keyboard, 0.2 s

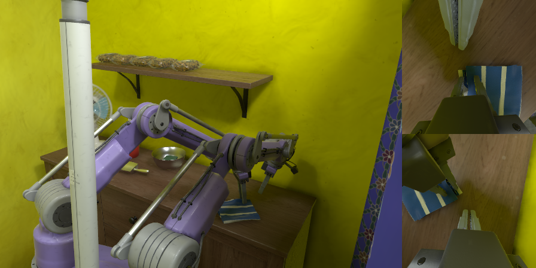R 269 661 1146, -28 95 13, 41 0 91, 6. L 189 686 1117, 16 99 4, 23 0 -97, 24. Camera 1508, 1 34 94, 100 -2 0

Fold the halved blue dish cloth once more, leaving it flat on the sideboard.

R> z2 L> f1 x4
